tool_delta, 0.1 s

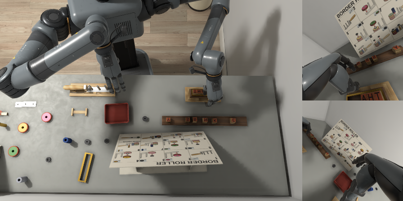R -143 833 326, 0 100 0, 25 0 -97, 96, tips 17 -13 122, 29 106 123, 6 107 125, -18 107 121. L 256 1001 277, -1 100 -1, -27 1 96, 19, tips 17 -21 123, 26 -71 125, 6 -44 75, -13 -40 67. Base. Camera 1107, -1 97 26, 100 1 0

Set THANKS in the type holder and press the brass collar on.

R500500500500500500500 L505468500501499501501t500500500i500500500m500500500r500500500 B500500500
